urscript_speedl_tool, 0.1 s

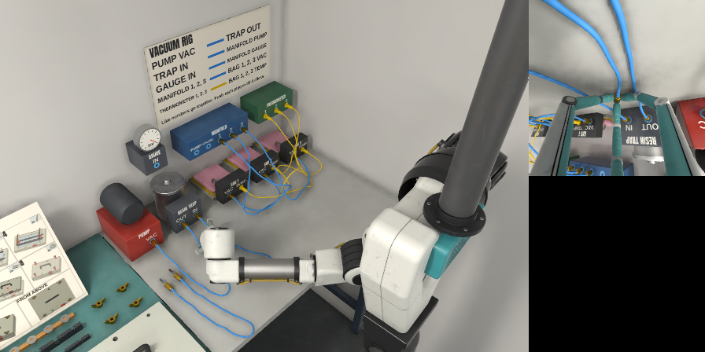R -171 1087 989, -19 70 69, -93 -36 11, 12, tips 0 -12 199, 11 8 199, -10 6 200. Base. Camera 1101, 0 64 77, 100 0 0

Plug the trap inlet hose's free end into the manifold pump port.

speedl(in_tool([0.000, 0.000, 0.000, 0.00, 0.00, 0.00]), a=5)
rq_move(255)
set_thumb([0.000, 0.000, 0.000])
set_index([0.000, 0.000, 0.000])
set_middle([0.000, 0.000, 0.000])
set_base([0.000, 0.000, 0.00])
